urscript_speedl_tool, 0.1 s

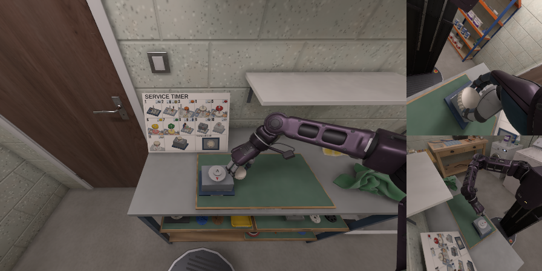R 128 427 258, 1 100 0, -95 0 -33, 41, tips 12 13 104, 21 67 105, 5 66 105, -8 34 48, -18 34 44. Base. Camera 571, 0 70 72, 100 0 0

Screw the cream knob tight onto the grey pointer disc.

speedl(in_tool([-0.130, 0.126, -0.026, 0.00, 0.00, -1.11]), a=5)
rq_move(171)
set_thumb([0.000, 0.000, 0.000])
set_index([0.000, 0.000, 0.000])
set_middle([0.000, 0.000, 0.000])
set_ring([0.000, 0.000, 0.000])
set_little([0.000, 0.000, 0.000])
set_base([0.000, 0.000, 0.00])
